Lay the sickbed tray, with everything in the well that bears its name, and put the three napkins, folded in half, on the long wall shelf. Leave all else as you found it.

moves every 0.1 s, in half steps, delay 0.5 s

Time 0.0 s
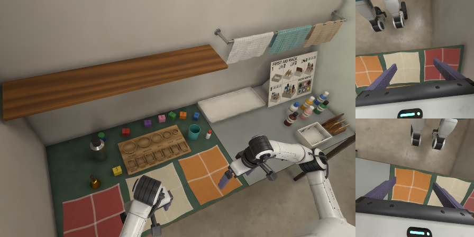C552 R584710337500600501412500453128e651674345 L498705297499600500412499453128e480670232

hold
B504500500
B514500500
B527500500
B539500500
B549500500
B556500500
B559500500
B560500500
B557500500
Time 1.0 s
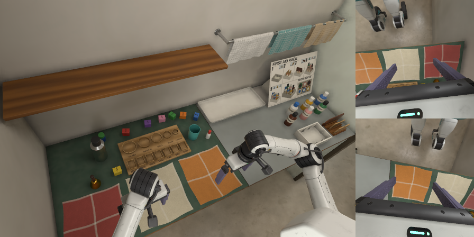C552 R579710346500600501412500453128e646674355 L493705306499600500412499453128e475670241

B552500500
B544500500
B533500500
B520500500
B508500500
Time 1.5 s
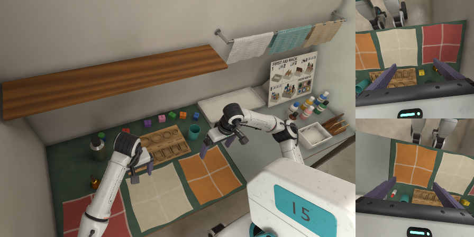C552 R565710372500600501412500453128e634674378 L479705332499600500412499453128e463670264

hold
hold
hold
hold
hold
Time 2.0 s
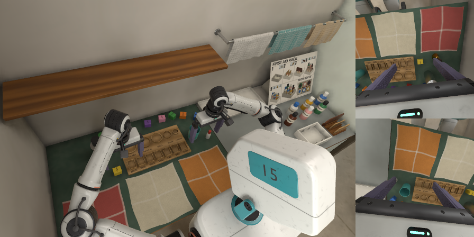C552 R556710389500600500412500453128e623674397 L470705349500600500412499453128e453670283

hold
R498502503500504500500 L500502500500496500500
R497502505502510501500e507488497 L499504502500490500500e500492496
R497504510503518502500e512476496 L496506502502484501500e502484489
R496504514503524502495e515474495 L496506502502480501495e502482485
R494506517503530502500e513474494 L496508502502474501500e502484485
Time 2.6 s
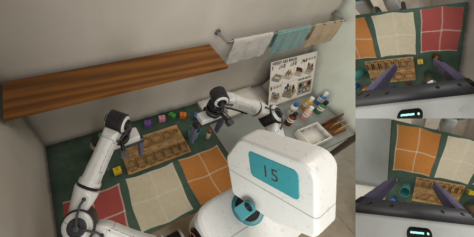C552 R556710388500600501412500453128e623674397 L470705348499600500412499453128e453670283

R495508520502532504492e514474492 L495510504503470499492e501486487
R495508520504532505500e514474492 L495512504503470499500e500492488
R495508520504532505500e510476492 L495512504503470502500
R492506521504534505500e508486495 L495510504503470502500
R492506521504534505495e501494498 L497510505503470499495
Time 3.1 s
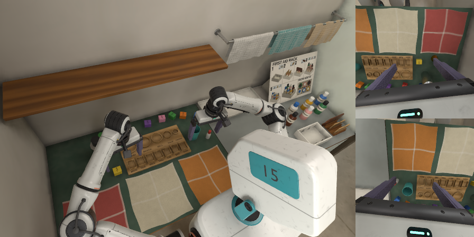C552 R555711391499600503406500467128e625670396 L470706349499600501419499441128e453668282

R495508520504532505500 L497510505503468499500
R495508520504532505500 L495512504503468499500
R495508520504532505500 L495512504503470499500
R493506519504532505495 L495512504504470500495
R493506519503532507500 L495510504504470500500
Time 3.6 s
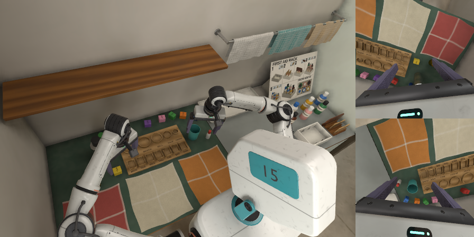C552 R553713397497600507400497499115e628664394 L468709350497600503440501420115e453666279

R494506522503532507500 L495510504503470499500
R495508523503534507500 L495510504503470499500
R493508519503534507496 L496510502503470499496
R493506519503532507500 L496510502504470498500
R494506522503532507500 L495512504504470498500
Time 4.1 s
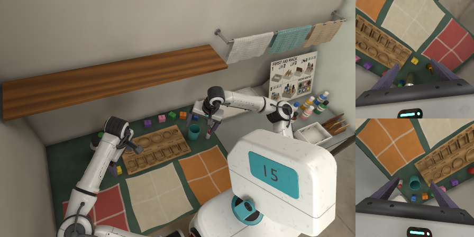C552 R551715403495599512406491533110e628664394 L467713352496600505470504405110e452667278

R494508522503532507500 L495512504503470499500
R493508519502532508495 L495510504503470499495
R494508517502532508500 L495510504505470499500e500496493
R495506520503532507500 L495512504505470499500
R494506522502532508500 L495510504504470498500
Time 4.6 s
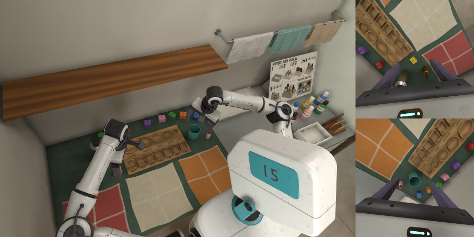C552 R549717408494598516420485559106e628665395 L466715352496600507496507400106e452668277

R495506520504532509495 L495512504504470498495
R495506520504532509500 L495510504504468498500
R493506519502530508497 L496510502504470498497
R493508519502530508500e497496498 L495510504504470498500
R495508520504532509500 L495510504504470498500
